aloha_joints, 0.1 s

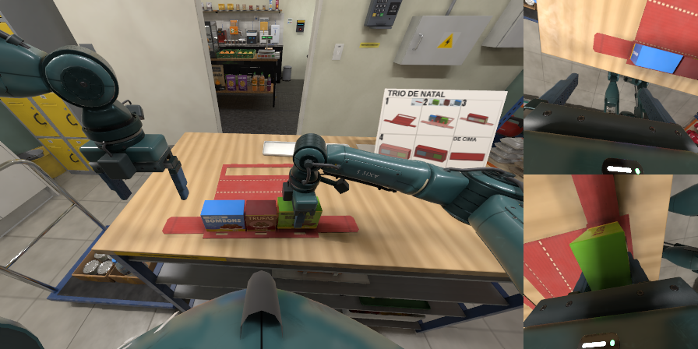R joints 74 33 -79 110 -102 97 -15, 406 -97 45, 0 0 -100, -100 -1 0, 49. L joints -31 132 43 124 122 -74 56, 355 218 191, 0 0 -100, 0 -100 0, 110. Torso joints 416. Base. Head 0 41. Camera 113 0 452, 75 0 -66, 0 -100 0
[-0.544, 2.311, 0.753, 2.158, 2.131, -1.292, 0.970, 1.00, 1.295, 0.572, -1.375, 1.924, -1.773, 1.693, -0.261, 0.44, 0.416, 0.000, 0.000, 0.000, -0.001, 0.721]

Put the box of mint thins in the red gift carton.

[-0.544, 2.311, 0.753, 2.159, 2.130, -1.292, 0.970, 1.00, 1.287, 0.567, -1.382, 1.923, -1.784, 1.686, -0.257, 0.35, 0.416, 0.000, 0.000, 0.000, -0.001, 0.721]
